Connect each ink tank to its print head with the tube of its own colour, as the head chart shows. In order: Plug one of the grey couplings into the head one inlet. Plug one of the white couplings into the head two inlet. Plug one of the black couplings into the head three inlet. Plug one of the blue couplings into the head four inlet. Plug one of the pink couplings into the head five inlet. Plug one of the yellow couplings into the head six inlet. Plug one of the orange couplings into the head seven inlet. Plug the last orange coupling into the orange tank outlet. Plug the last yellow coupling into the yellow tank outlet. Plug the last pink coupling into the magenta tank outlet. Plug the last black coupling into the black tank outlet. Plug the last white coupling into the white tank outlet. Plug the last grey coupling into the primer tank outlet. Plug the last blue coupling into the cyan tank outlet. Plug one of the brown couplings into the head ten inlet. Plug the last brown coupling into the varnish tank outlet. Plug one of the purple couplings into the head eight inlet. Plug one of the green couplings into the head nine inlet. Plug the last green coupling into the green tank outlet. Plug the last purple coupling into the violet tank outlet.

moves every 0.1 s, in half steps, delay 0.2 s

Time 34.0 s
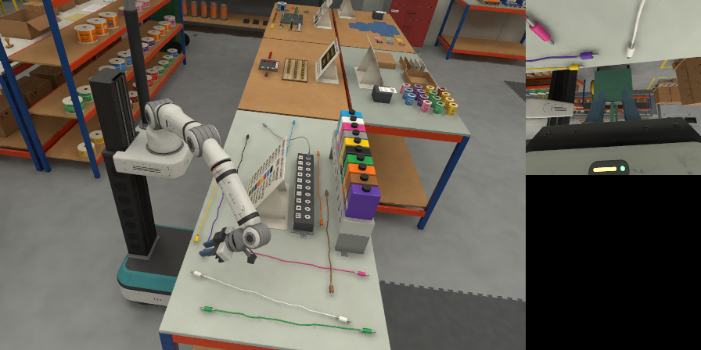C538 R461741447424560525473505404027e459670502

R490524484498502506500
R496512492
hold
R500498500498500500500
hold
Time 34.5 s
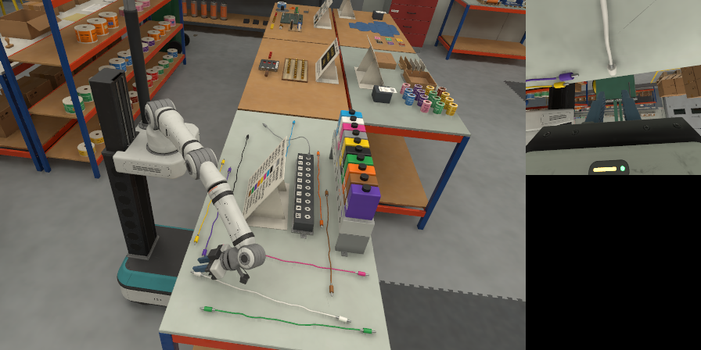C538 R458749442422557526469501405027e458684501

hold
R500504500
R498510500
R498518502
R498524502500498498500
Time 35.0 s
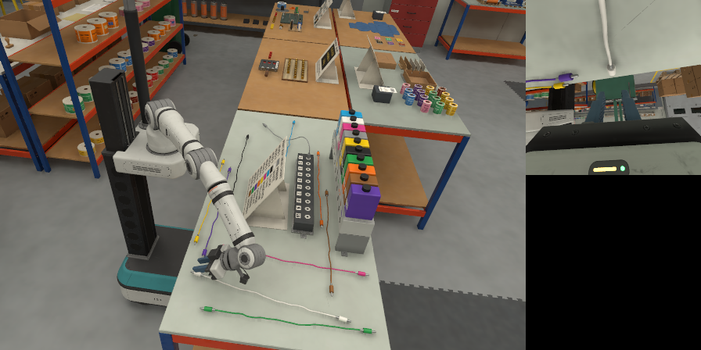C538 R458749442422557525469500405027e458684501

R498528500
R498528500
R498530500
R500526500
R500520502
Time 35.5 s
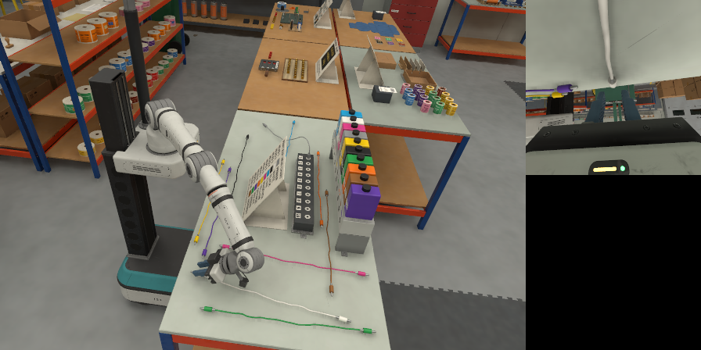C538 R458756442422557525470500405027e458689501

R500512500
R500506500
hold
hold
R500500500500500500473
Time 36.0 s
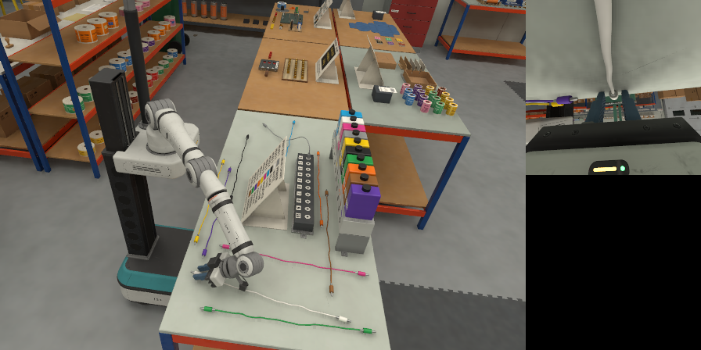C538 R458760442422557525470500405027e457692501

hold
hold
hold
hold
hold
hold
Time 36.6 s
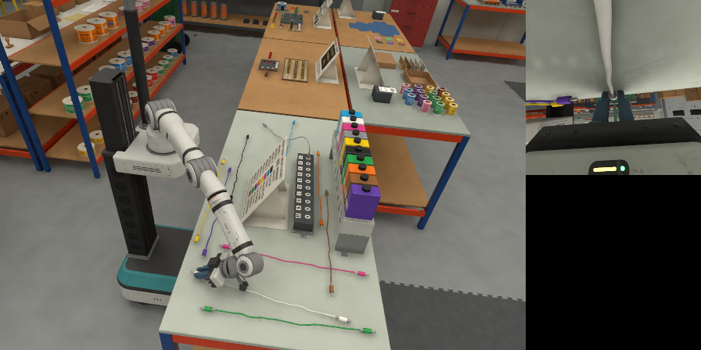C538 R458760442422557524470500405013e458693501

hold
R500490500
R500478498
R502456496500498500500
R502438496
R504426496500492498500
R504424500502486498500
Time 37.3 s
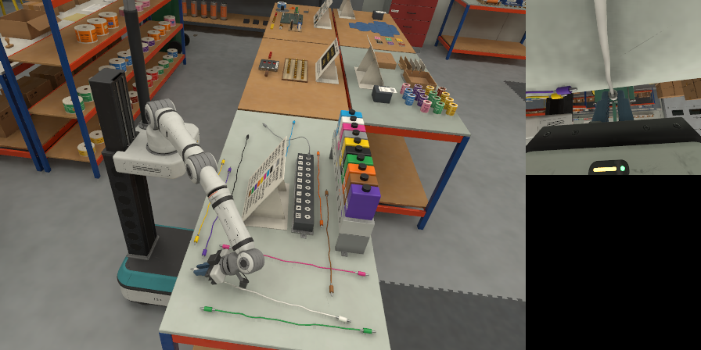C538 R458752441422557524471500404013e458684501

R504424504502478496500
R502430508500472496500
R502434510500468494500
R504436510502466494500
R504436510502466494500
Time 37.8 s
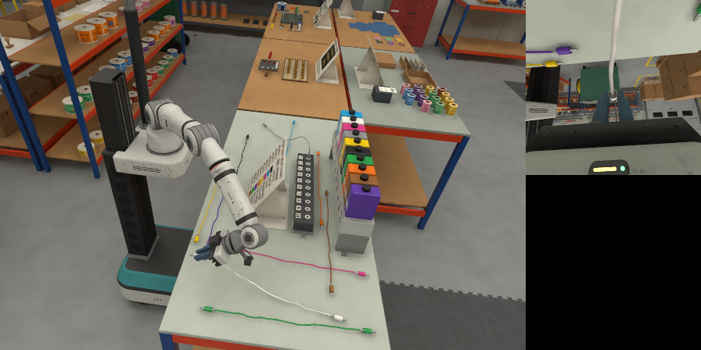C538 R459733442420560507493501400013e459654507

R504434510502466494500
R506434510502466494500
R506434510502466494500
R506436510502466494500
R506436510502468494500
